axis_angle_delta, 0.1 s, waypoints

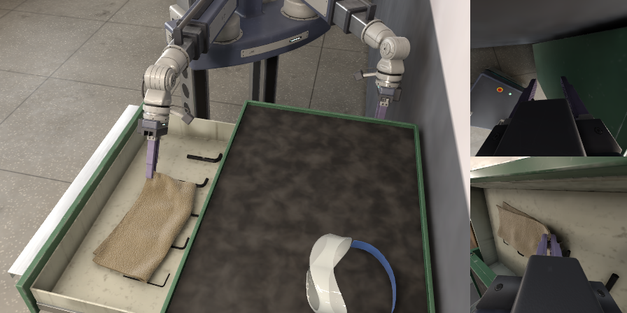R 467 -615 890, 38 -38 -84, -60 60 -54, 5. L 614 31 865, 22 -22 -95, 68 -67 31, 50. Camera 1282 -862 1687, -64 39 -67, 52 86 0

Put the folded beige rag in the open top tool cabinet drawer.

right position: -0.6 -0.1 -2.3; rotation: 0.69 0.73 0.00 13.5; gripper: 0.6
left position: 0.0 0.0 0.0; rotation: -0.85 -0.52 -0.06 0.2
